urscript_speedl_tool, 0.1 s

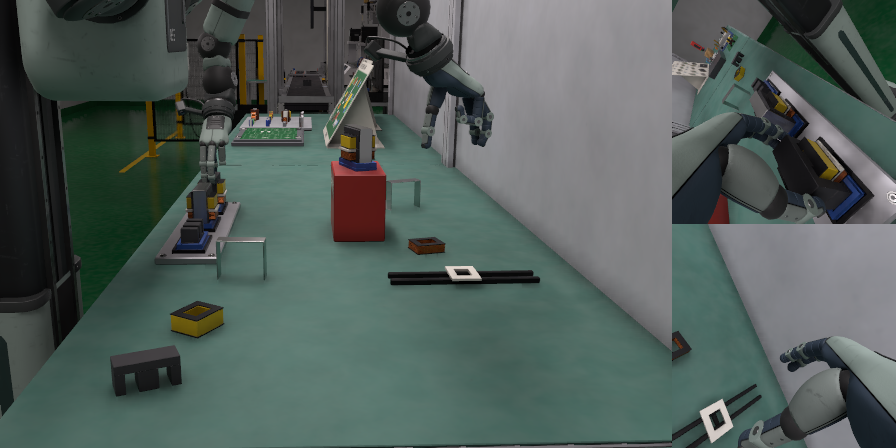R 170 137 986, 0 100 -1, 91 1 42, 77, tips 12 -5 104, 20 84 105, 5 84 105, -8 34 55. L -244 260 1340, 1 100 1, -4 -1 100, 65, tips 13 -1 104, 20 -79 105, 6 -79 105, -9 -36 47. Base. Camera 342, 0 26 97, 100 -1 0

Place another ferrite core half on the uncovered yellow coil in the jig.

speedl(in_tool([-0.048, 0.004, 0.077, 0.00, 0.03, -0.60]), a=5) # right
rq_move(12) # right
set_thumb([0.000, 0.000, 0.000]) # right
set_index([0.000, 0.000, 0.000]) # right
set_middle([0.000, 0.000, 0.000]) # right
set_ring([0.000, 0.000, 0.000]) # right
speedl(in_tool([-0.002, 0.001, -0.050, 0.01, 0.01, -0.05]), a=5) # left
rq_move(0) # left
set_thumb([-0.004, 0.027, 0.000]) # left
set_index([0.000, 0.000, 0.000]) # left
set_middle([0.000, -0.016, 0.000]) # left
set_ring([0.000, 0.005, 0.020]) # left
set_base([0.000, 0.000, 0.00])
